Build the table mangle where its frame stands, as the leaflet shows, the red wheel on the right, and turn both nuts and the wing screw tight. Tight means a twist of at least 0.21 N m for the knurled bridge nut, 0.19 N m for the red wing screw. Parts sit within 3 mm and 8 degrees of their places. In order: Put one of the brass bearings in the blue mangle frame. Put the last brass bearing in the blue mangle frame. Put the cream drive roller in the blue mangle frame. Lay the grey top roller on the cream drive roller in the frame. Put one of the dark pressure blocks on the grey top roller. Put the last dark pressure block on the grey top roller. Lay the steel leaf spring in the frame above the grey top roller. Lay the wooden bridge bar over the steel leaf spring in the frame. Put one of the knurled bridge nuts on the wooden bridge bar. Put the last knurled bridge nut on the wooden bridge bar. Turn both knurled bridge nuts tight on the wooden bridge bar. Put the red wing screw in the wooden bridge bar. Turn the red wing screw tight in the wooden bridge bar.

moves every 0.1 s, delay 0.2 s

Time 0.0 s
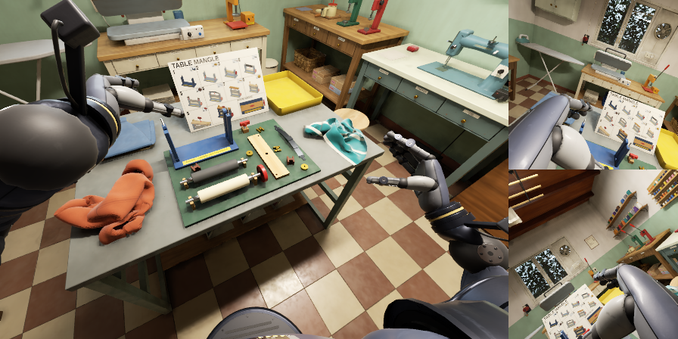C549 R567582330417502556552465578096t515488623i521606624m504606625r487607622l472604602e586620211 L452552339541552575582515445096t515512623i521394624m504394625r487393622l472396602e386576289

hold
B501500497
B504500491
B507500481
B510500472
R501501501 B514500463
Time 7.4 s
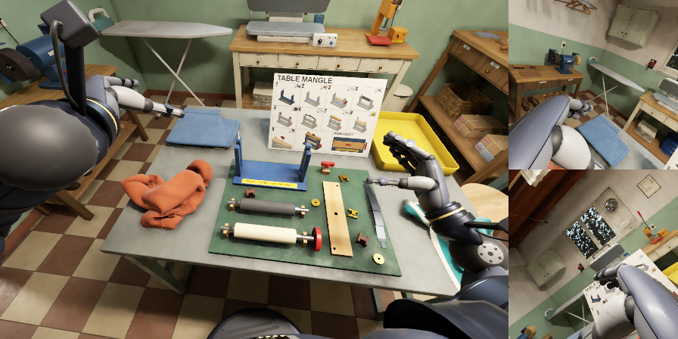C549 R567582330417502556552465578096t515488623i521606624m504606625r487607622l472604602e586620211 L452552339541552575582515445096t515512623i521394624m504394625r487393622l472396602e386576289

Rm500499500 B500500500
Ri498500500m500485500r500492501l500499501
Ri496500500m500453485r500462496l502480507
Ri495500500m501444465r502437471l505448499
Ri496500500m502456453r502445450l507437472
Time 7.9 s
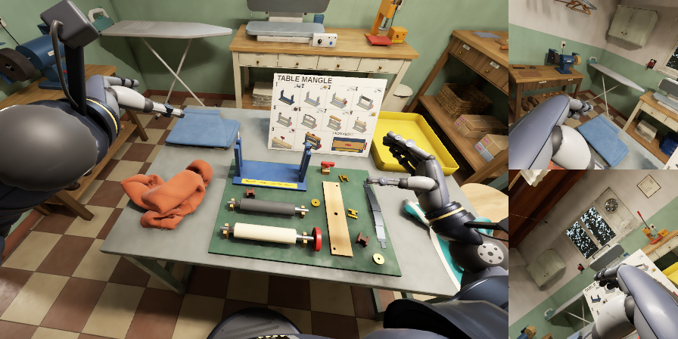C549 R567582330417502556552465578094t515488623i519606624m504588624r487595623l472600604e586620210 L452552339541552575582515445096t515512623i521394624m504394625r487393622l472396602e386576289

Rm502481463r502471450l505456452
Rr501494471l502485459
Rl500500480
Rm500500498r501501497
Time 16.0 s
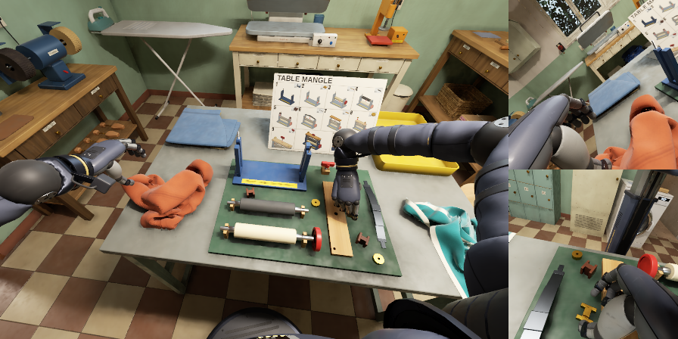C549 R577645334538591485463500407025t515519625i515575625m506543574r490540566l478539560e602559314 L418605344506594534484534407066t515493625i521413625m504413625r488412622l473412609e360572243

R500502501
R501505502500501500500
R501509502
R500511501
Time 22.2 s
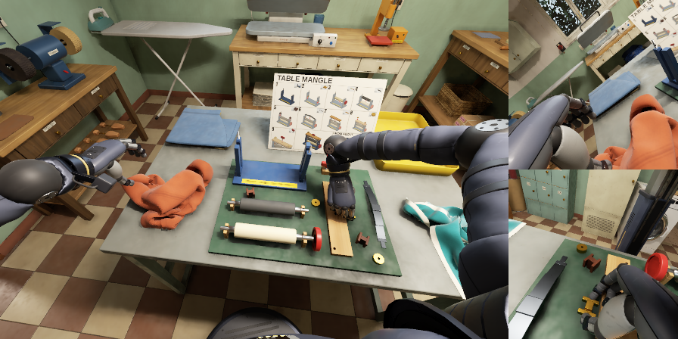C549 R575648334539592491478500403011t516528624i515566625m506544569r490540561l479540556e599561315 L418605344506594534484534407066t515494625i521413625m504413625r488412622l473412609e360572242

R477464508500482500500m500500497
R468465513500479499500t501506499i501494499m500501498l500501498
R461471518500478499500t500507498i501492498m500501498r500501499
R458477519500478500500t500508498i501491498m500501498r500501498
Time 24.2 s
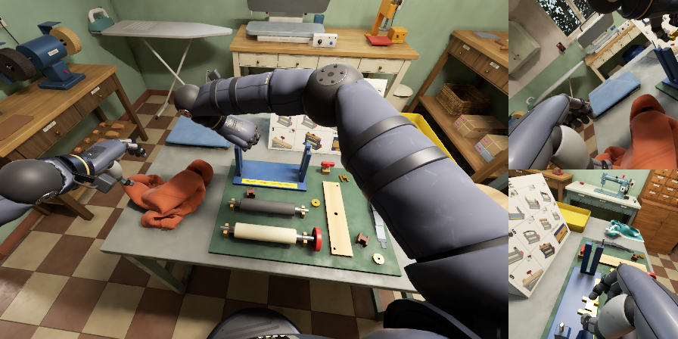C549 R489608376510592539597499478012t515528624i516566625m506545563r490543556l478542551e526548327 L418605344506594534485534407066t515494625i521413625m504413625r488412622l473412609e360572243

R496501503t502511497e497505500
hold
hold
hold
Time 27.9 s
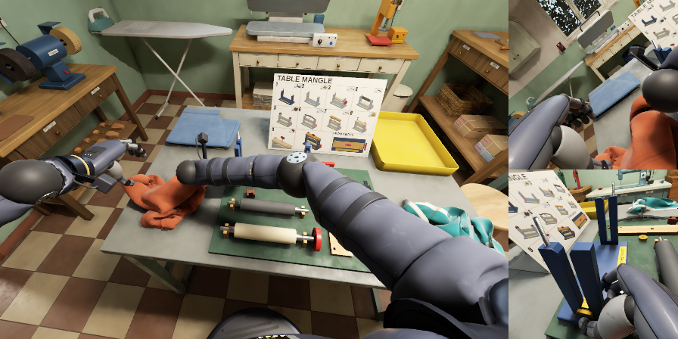C549 R484643376511571570599501484022t515521624i515573625m506544569r490540562l478540557e521584320 L418605344506594534484534407066t515494625i521413625m504413625r488412622l473412609e360572243

Rm500500502l500500502
Rm500500502r500500501
R500499499m500500501r500500501
R499497494
R499493489
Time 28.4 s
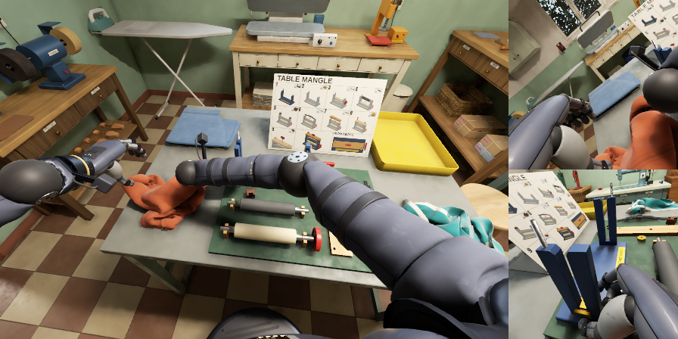C549 R484643376511571570599501484023t515521624i515574625m506544574r490540565l478539559e522584320 L418605344506594534484534407066t515494625i521413625m504413625r488412622l473412609e360572243

R500487482
R501481476499499500500e510483510
R507477472497498500500e513463516
R518474471496498500500t500499500e519454518
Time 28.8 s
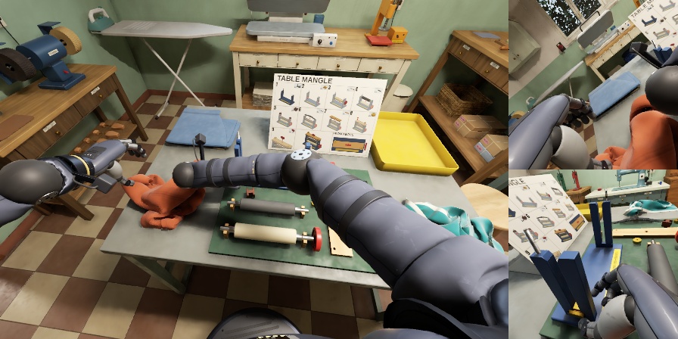C549 R484639370510571570599501484022t515521624i515574625m506543574r490540566l478539559e525581323 L418605344506594534484534407066t515494625i521413625m504413625r488412622l473412609e360572243

R531477472495498500500e530459516
R541481476495497500500e537463513
R549488483495497500500e539460510
R553493488495497500500e537459505
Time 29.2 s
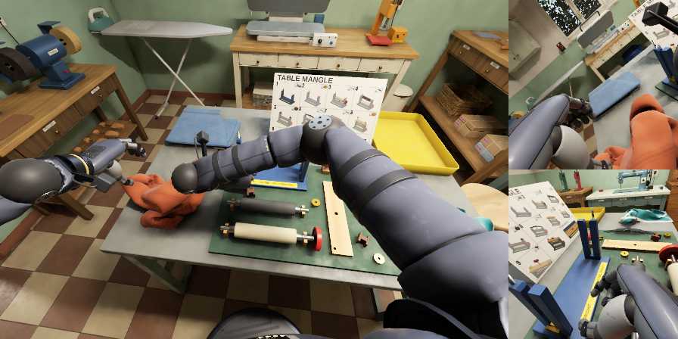C549 R493628358507575566599501489023t515520624i515574625m506543574r490540566l478539559e537562330 L418605344506594534484534407066t515494625i521413625m504413625r488412622l473412609e361572243

R554497492495498500500e539462502 Le500500500
R554499496494498500500t500499500i500501500e542469498
R555503500494497500500e547479496
R555506503494497500500e550488493
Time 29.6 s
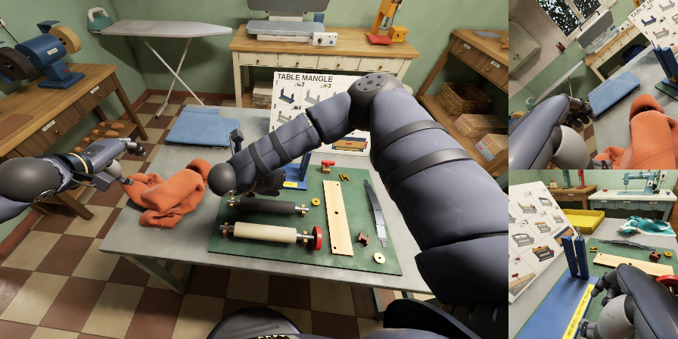C549 R518625352503579561600501495023t515520624i515574625m506543574r490540566l478539559e555546331 L418604344506594534485534407066t515494625i521413625m504413625r488412622l473412609e360572243

R554506508495497500500
R553508511495496499500
R550509514495496499500e554507482
R549511517495497500500e561519476
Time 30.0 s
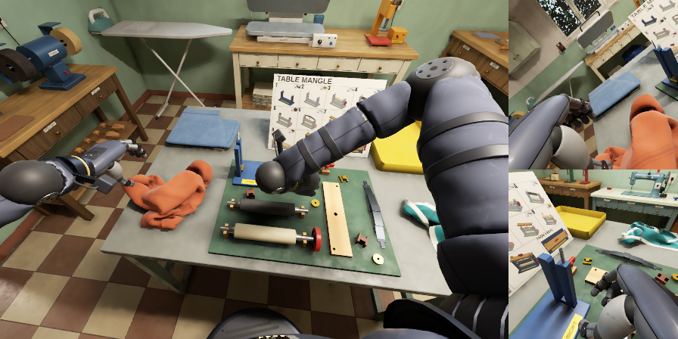C549 R539629354500583555600501500025t515520624i515575625m506544574r490540566l478539559e577542326 L418605344506594534484534407066t515494625i521413625m504413625r488412622l473412609e360572243

R550512519495497500500e557524472
R549513520495496499500e550523470
R547515520496496499500e539521472
R544516519496496500500e529515476
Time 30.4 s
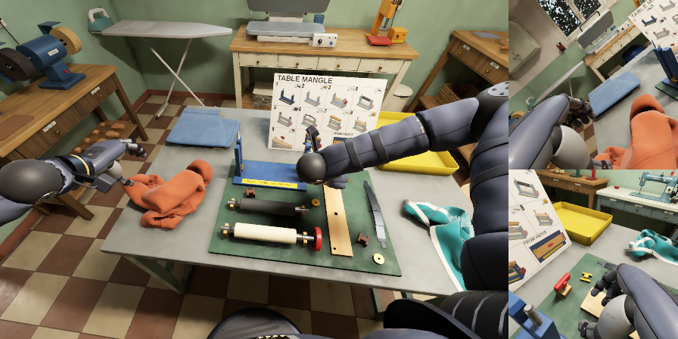C549 R564635362497588547600501506025t515519624i515575625m506544574r490540566l478539559e601551314 L418605344506594534484534407066t515494625i521413625m504413625r488412622l473412609e360572243

R535517516496497500500e517508485
R527518512497498499500
R516515507498498499500
R508510503
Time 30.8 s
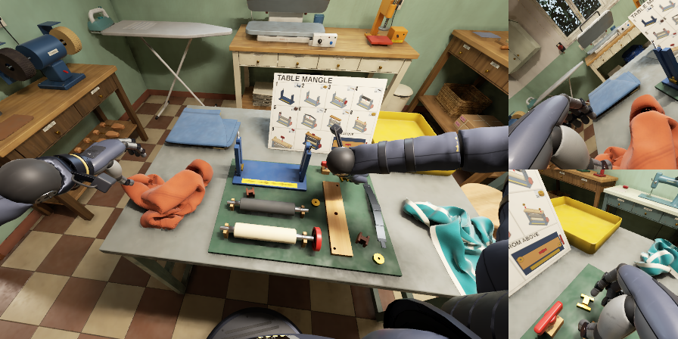C549 R579641369495591542599501510025t515519624i515575625m506544574r490540566l478539559e610556307 L418604344506594534484534407066t515494625i521413625m504413625r488412622l473412609e360572243

hold
hold
hold
hold
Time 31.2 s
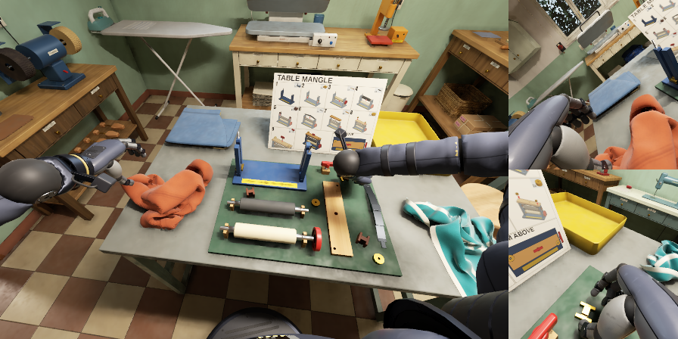C549 R582645370495591540599500512025t515519624i515575625m506544574r490540566l478539559e610557306 L418604344506594534484534407066t515494625i521413625m504413625r488412622l473412609e360572243

R499503500500501500500
R499506501
R500509501500501500500
R500511501500501500500
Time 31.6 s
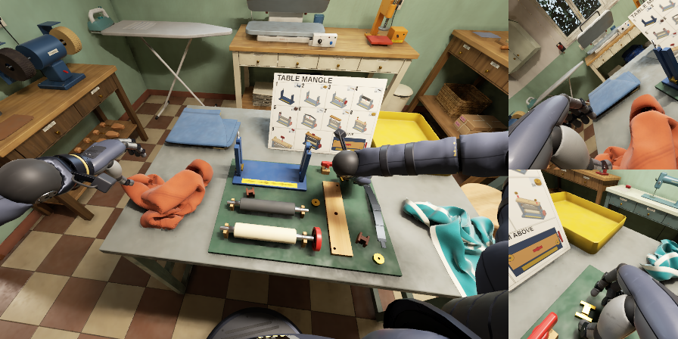C549 R582646370495591540599500511025t515519624i515575625m506544574r490540566l478539559e609557307 L418604344506594534484534407066t515494625i521413625m504413625r488412622l473412609e360572243

R499510500
R500507500
hold
hold
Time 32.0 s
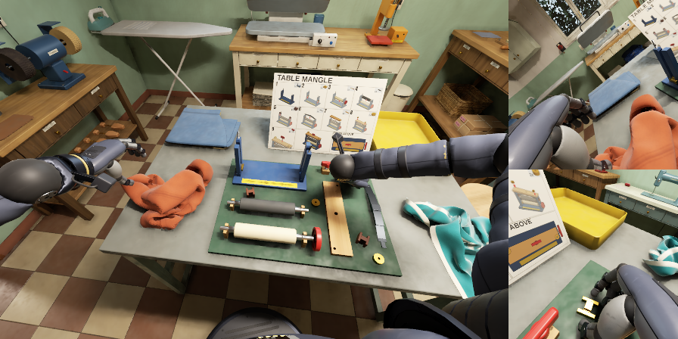C549 R582650370496591541600500510025t515519624i515574625m506544574r490540566l478539559e608559308 L418604344506594534484534407066t515494625i521413625m504413625r488412622l473412609e360572243

hold
R500502500t500508500i500492500
Rt500511500i500489500
Rt500511500i500488500
Rt499500500i500496499
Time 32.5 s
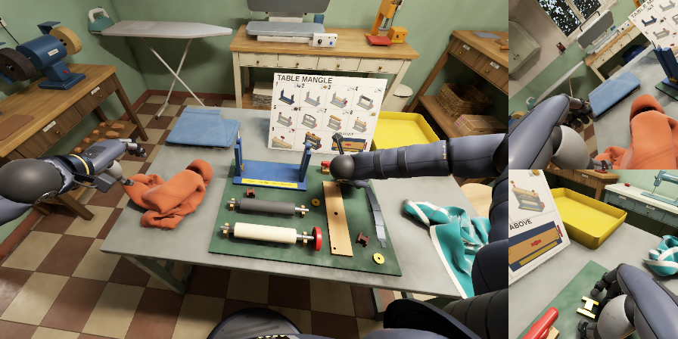C549 R582650370496591541600500510019t515524624i515573626m506544574r490540566l478539559e608559309 L418604344506594534484534407066t515494625i521413625m504413625r488412622l473412609e360572243

Rt500503499i501491498m500500499r500500499l501500499
R498503500t501509498i502485497m500500497r500500497l501500497
Rt501511498i502485497
R499499500m500500497r500500497
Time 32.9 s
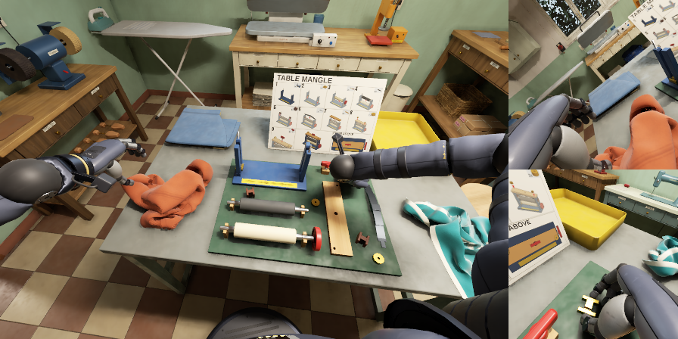C549 R582650370496591541600500510012t515529624i515567625m506544573r490540565l479539559e608559309 L418604344506594534484534407066t515494625i521413625m504413625r488412622l473412609e360572243

R499494501m500500497r500500497l501500498
R498483503500502500500t501509498i501490497m500500497l501500498
R495469506500503500500t500506499i500494499m500500497r500500497l500500498
R489459509500504500500t500505499i500495499m500500497l500500498
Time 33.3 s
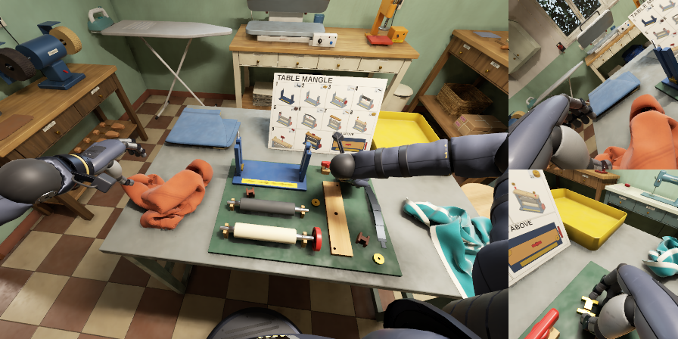C549 R582646370496591541600500509011t515529624i516566626m507544569r490540561l479539555e608558308 L418604344506594534484534407066t515494625i521413625m504413625r488412622l473412609e360572242

R482454513500505500500t500506499i500494499r500501498l500501498
R475455514500505500500t501508498i501492498m500501498e483481514
R467458511500505500500t501509498i501491498m500501498r499501499l500501499
R461462505500506500500t501510497i501490497m500501498r499501498l500501499
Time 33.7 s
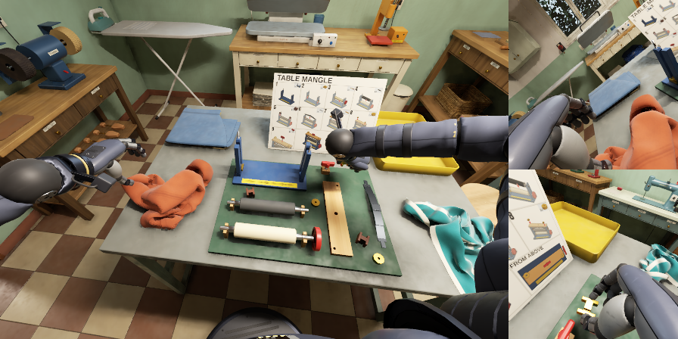C549 R573626376499591541600500501012t515528624i515566626m507544566r491541559l479540553e605551311 L418605344505594534484534407066t515494625i521413625m504413625r488412622l473412609e360572243

R458467497500506500500t501511497i501489497m500500498l500501498
R457471491500505500500t501512497i502489497m500500498
R456476487500505500500r500501499
R461483488500505500500e470489514
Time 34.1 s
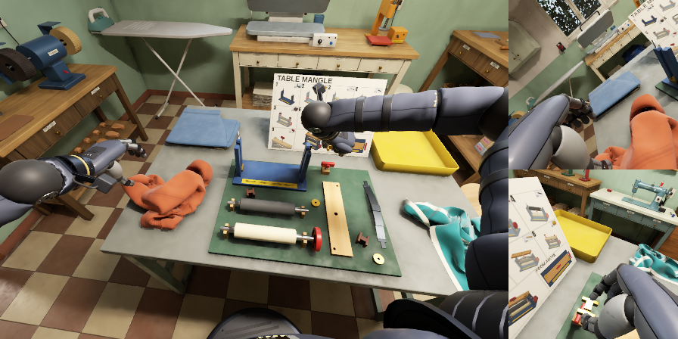C549 R557613375502591541600500493012t515529624i515566625m507545564r490541557l478541552e594545319 L418605344506594534485534407066t515494625i521413625m504413625r488412622l473412609e360572243

R468492491499504500500e472486511
R478499494e477490508
R488503497500501500500
R496503499
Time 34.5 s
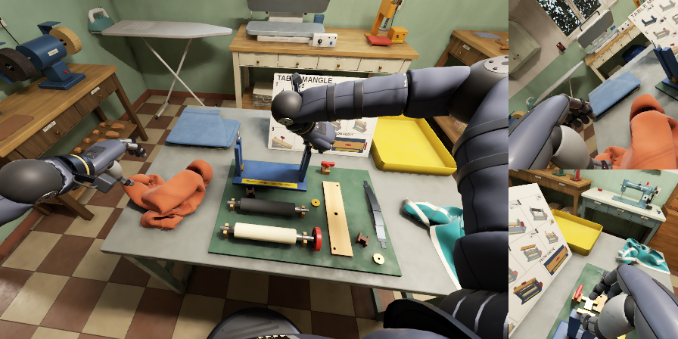C549 R542608371505591540599500488012t515529624i515566626m507545563r490542556l478541551e582540324 L418605344506594534485534407066t515494625i521413625m504413625r488412622l473412609e361572243

hold
hold
hold
R500500500500501500500t501513496i501488496r500501499
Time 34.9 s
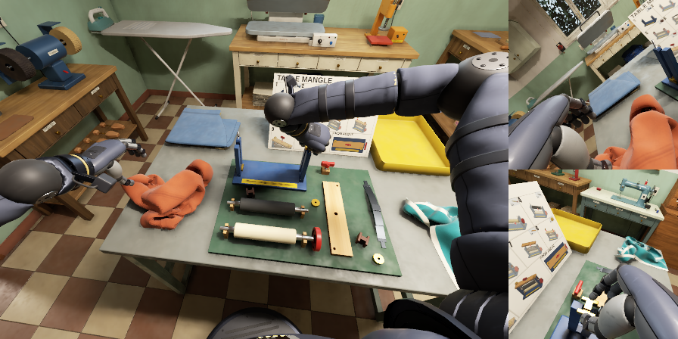C549 R541609371505591540599500487012t515529624i515566626m507545563r490542556l478541551e580540324 L418605344506594534484534407066t515494625i521413625m504413625r488412622l473412609e360572243

R500501500500502500500t502514496i502487496
R500503500500502500500i502486496
R500505500500502500500
R500508499t501514496
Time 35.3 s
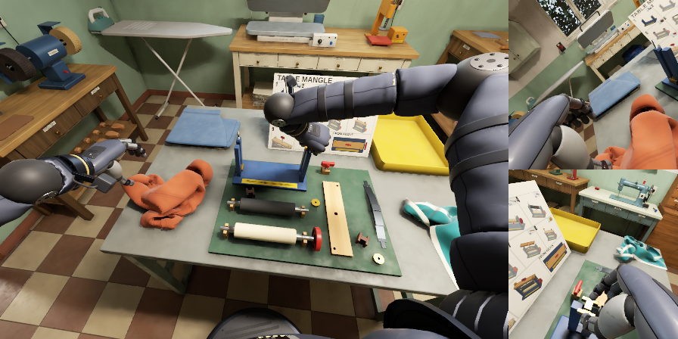C549 R541610371506591540599500485011t515529624i515566625m507545563r490543556l478541551e580541325 L418605344506594534484534407066t515494625i521413625m504413625r488412622l473412609e360572243

R500510499501500500500
R500511499504500500500
R500511498508500499500
R500512499513500498500
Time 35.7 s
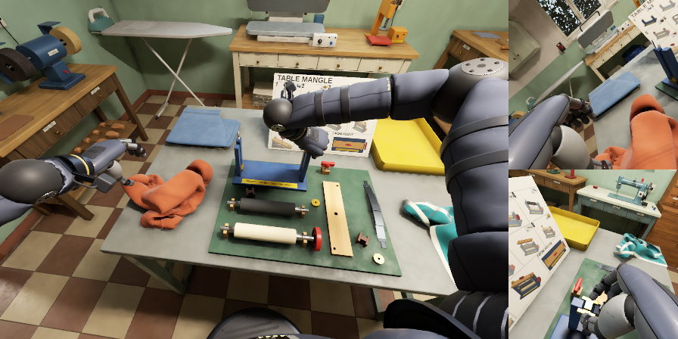C549 R541614371507590544599501484011t515529624i515566625m507545562r490543556l478541551e579543326 L418605344506594534484534407066t515494625i521413625m504413625r488412622l473412609e360572243

R500512498516500497500
R500511497517500497500
R500513497516500498500
R500521498511500499500
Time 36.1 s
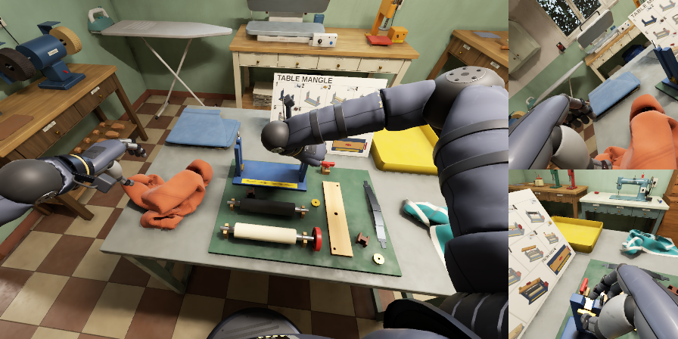C549 R541618371510578561599500484011t515529624i515566625m507545562r490543556l478541551e577547326 L418605344506594534484534407066t515494625i521413625m504413625r488412622l473412609e360572243

R500530500506500499500
R500535500
R500536500i502489497
R500535499
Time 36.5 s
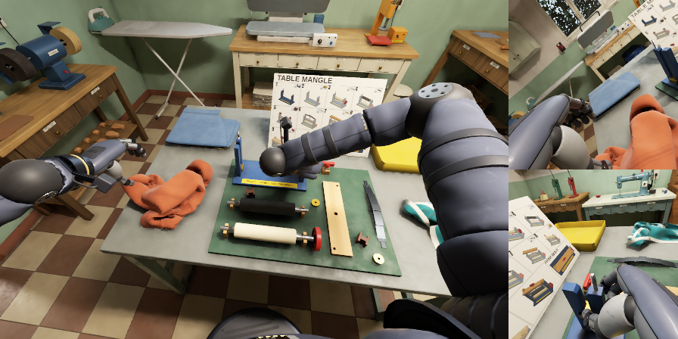C549 R541631371511570570599500484000t518538622i517556623m507545562r490543556l478541551e573555328 L418605344506594534484534407066t515494625i521413625m504413625r488412622l473412609e360572243

R500532499
R500523499t497506498i500495498
R500513499t498505499i500496499
R500513499t499502499i499500500
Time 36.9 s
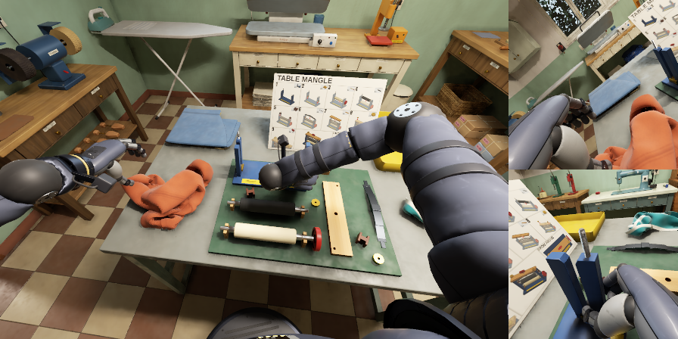C549 R541640371512569571599500484000t518538622i518554622m507545562r490543556l478541551e571562329 L418605344506594534484534407066t515494625i521413625m504413625r488412622l473412609e360572243

Rt500499500i499502501
Rt500498500i499504501
Rt500497500i499505501
Rt500496500i499507502
